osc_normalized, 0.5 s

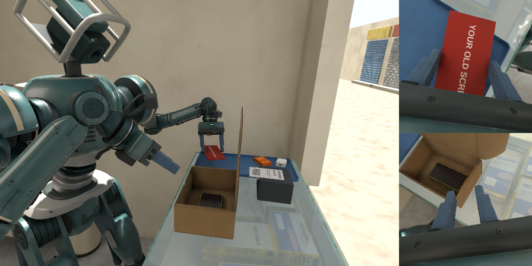R 403 -54 230, 37 65 -67, 87 -50 0, 30. L 264 451 72, 36 -45 -82, -77 -63 0, 73. Base. Camera 710 -472 466, -46 83 -30, 87 49 3

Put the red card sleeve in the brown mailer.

[0.000, 0.000, 0.000, 0.000, 0.000, 0.000, 0.46, 0.040, -0.046, 0.039, -0.033, -0.042, 0.014, -0.14, 0.000, 0.000, 0.000]
